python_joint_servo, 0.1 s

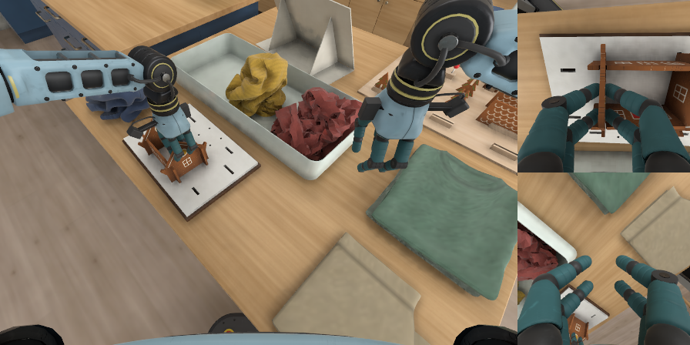R joints 94 58 -79 120 -81 101 63, 399 -202 240, 0 0 -100, -100 0 0, 28, tips 19 -22 132, 19 22 131, -19 22 131, -19 -22 131. L joints 105 34 -123 83 -71 72 84, 524 200 102, -7 1 -100, 74 67 -4, 0, tips 19 6 129, 19 -9 130, -19 -9 130, -19 7 129. Torso joints 731. Base. Head 0 55. Camera 126 0 580, 57 0 -82, 0 -100 0
right.servo_j([1.648, 1.019, -1.384, 2.100, -1.407, 1.766, 1.102])
right.gripper.move(0.028)
right.move_thumb(0.019, -0.022, 0.132)
right.move_index(0.019, 0.022, 0.131)
right.move_middle(-0.019, 0.022, 0.131)
right.move_ring(-0.019, -0.022, 0.131)
left.servo_j([1.837, 0.596, -2.140, 1.452, -1.244, 1.248, 1.460])
left.gripper.move(0.000)
left.move_thumb(0.019, 0.006, 0.129)
left.move_index(0.019, -0.009, 0.130)
left.move_middle(-0.019, -0.009, 0.130)
left.move_ring(-0.019, 0.007, 0.129)
torso.move(0.731)
base.move(0.000, 0.000, 0.000)
head.move(0.000, 0.961)

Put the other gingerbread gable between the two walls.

right.servo_j([1.647, 1.017, -1.385, 2.095, -1.409, 1.765, 1.099])
right.move_thumb(0.019, -0.021, 0.132)
left.servo_j([1.815, 0.555, -2.141, 1.403, -1.238, 1.267, 1.445])
left.move_thumb(0.019, -0.012, 0.119)
left.move_index(0.019, 0.020, 0.112)
left.move_middle(-0.020, 0.020, 0.112)
left.move_ring(-0.020, -0.020, 0.112)
head.move(-0.002, 0.960)
